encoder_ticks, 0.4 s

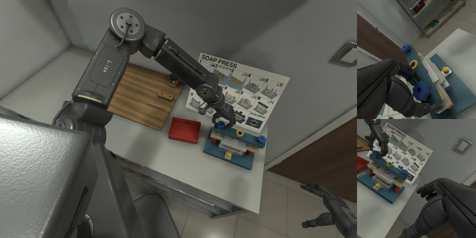R joints 62 54 -47 98 94 -69 -4, 542 -188 250, -10 26 -96, 72 68 12, 81, tips 13 -10 103, 18 89 104, 3 90 105, -11 90 102, -24 88 86. L joints 123 44 -141 106 106 -23 1, 535 168 175, 0 2 -100, -69 73 2, 44, tips 13 -11 105, 20 -68 105, 5 -67 106, -8 -34 53, -18 -33 48. Torso joints 788. Base. Camera 187 -57 753, 29 47 -83, 88 -47 4
2750,2661,1510,3163,3123,1268,2000,81,13,-10,103,18,89,104,3,90,105,-11,90,102,-24,88,86,3445,2547,443,3253,3254,1785,2060,44,13,-11,105,20,-68,105,5,-67,106,-8,-34,53,-18,-33,48,788,0,0,2048

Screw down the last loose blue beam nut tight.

2751,2661,1510,3162,3123,1268,2000,81,13,-10,103,18,89,104,3,89,105,-11,90,102,-24,88,86,3388,2530,559,3369,2703,1448,3032,44,13,-11,105,20,-68,105,5,-67,106,-8,-34,56,-18,-33,49,787,0,0,2048
